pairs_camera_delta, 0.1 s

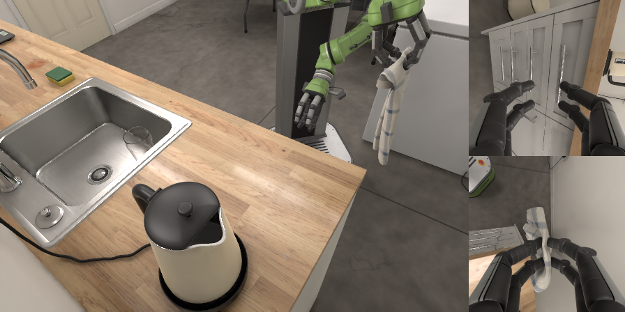R 357 -201 624, 42 77 47, 69 7 -72, 0, tips 19 -9 144, 18 6 143, -18 9 144, -18 -8 144. L 231 -108 976, -37 93 -2, -37 -17 -92, 39, tips 18 28 147, 18 -28 147, -18 -28 147, -18 28 147. Camera 1511, -9 -67 -74

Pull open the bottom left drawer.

R: position x=+0 y=+0 z=+0 rotation rx=+0.0 ry=-0.1 rz=+0.0 thumb thumb_x=-1 thumb_y=+21 thumb_z=-12 index index_x=+0 index_y=-27 index_z=-17 middle middle_x=+0 middle_y=-29 middle_z=-18 ring ring_x=+0 ring_y=+30 ring_z=-18 | L: position x=+0 y=+0 z=+0 grip=+1 thumb thumb_x=+0 thumb_y=+0 thumb_z=+0 index index_x=+0 index_y=+0 index_z=+0 middle middle_x=+0 middle_y=+0 middle_z=+0 ring ring_x=+0 ring_y=+0 ring_z=+0
